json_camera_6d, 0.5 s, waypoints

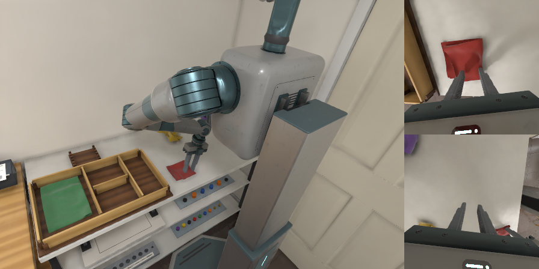R 46 -61 1438, -9 94 33, 32 34 -88, 34. L -72 188 1205, -28 86 43, 75 -8 65, 42. Base. Camera 855, 12 -82 -56
{"right": {"position": [0.046, -0.061, 1.438], "rotation": [0.943, -0.031, 0.331, 0.321, 0.340, -0.884], "gripper": 0.034}, "left": {"position": [-0.072, 0.188, 1.205], "rotation": [-0.593, -0.512, 0.622, 0.754, -0.081, 0.652], "gripper": 0.042}, "base": [0.000, 0.000, 0.000]}

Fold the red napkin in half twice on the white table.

{"right": {"position": [0.046, -0.061, 1.438], "rotation": [0.943, -0.030, 0.331, 0.321, 0.339, -0.884], "gripper": 0.034}, "left": {"position": [-0.076, 0.192, 1.204], "rotation": [-0.592, -0.512, 0.622, 0.754, -0.079, 0.652], "gripper": 0.042}, "base": [0.000, 0.000, 0.000]}
